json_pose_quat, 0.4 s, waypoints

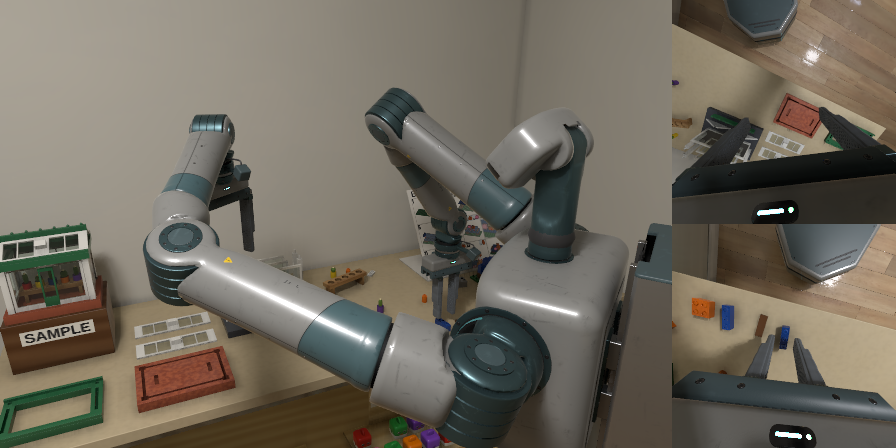R 371 -391 853, 0 0 -100, 47 88 0, 35. L 668 83 1124, 0 0 -100, 0 100 0, 128. Base. Camera -88 765 1561, 53 -77 -35, -83 -56 -2
{"right": {"position": [0.371, -0.391, 0.853], "rotation": [0.000, -0.241, -0.970, 0.001], "gripper": 0.035}, "left": {"position": [0.668, 0.083, 1.124], "rotation": [0.001, 0.000, -1.000, -0.001], "gripper": 0.128}, "base": [0.000, 0.000, 0.000]}

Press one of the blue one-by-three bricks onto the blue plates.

{"right": {"position": [0.371, -0.391, 0.847], "rotation": [-0.001, -0.241, -0.970, 0.001]}, "base": [0.000, 0.000, 0.001]}
